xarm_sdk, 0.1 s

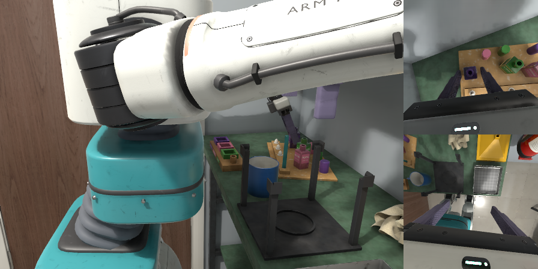R 277 -126 331, 0 0 -100, 0 -100 0, 128. L 506 518 45, 42 -5 -91, -12 -99 0, 59. Base. Camera 101 -575 427, 6 95 -32, 100 -6 1
right.set_servo_cartesian([277.3, -126.3, 331.3, 180.0, 0.0, 0.0])
right.set_gripper_position(850)
left.set_servo_cartesian([506.4, 517.6, 44.9, -179.9, -24.8, -7.0])
left.set_gripper_position(392)
base.move(0.0, 0.0, 0.0)

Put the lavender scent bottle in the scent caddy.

right.set_servo_cartesian([277.3, -126.4, 331.3, 180.0, 0.0, 0.0])
left.set_servo_cartesian([506.3, 516.6, 45.9, -179.7, -24.7, -7.0])
left.set_gripper_position(293)
